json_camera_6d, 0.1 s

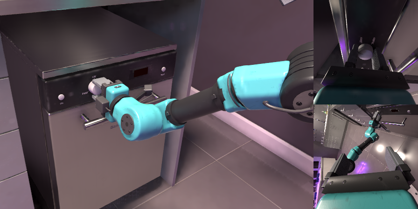R 337 -291 732, -89 45 -5, 1 14 99, 94. L -159 -43 828, -63 -45 63, -12 86 50, 38. Camera 1056, 9 -85 -52
{"right": {"position": [0.337, -0.291, 0.732], "rotation": [-0.455, -0.881, 0.127, 0.013, 0.136, 0.991], "gripper": 0.094}, "left": {"position": [-0.159, -0.043, 0.828], "rotation": [0.767, -0.241, 0.594, -0.117, 0.858, 0.500], "gripper": 0.038}}

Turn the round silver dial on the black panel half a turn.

{"right": {"position": [0.337, -0.291, 0.732], "rotation": [-0.455, -0.882, 0.126, 0.013, 0.136, 0.991], "gripper": 0.094}, "left": {"position": [-0.160, -0.044, 0.826], "rotation": [0.690, 0.045, 0.723, -0.357, 0.889, 0.286], "gripper": 0.028}}
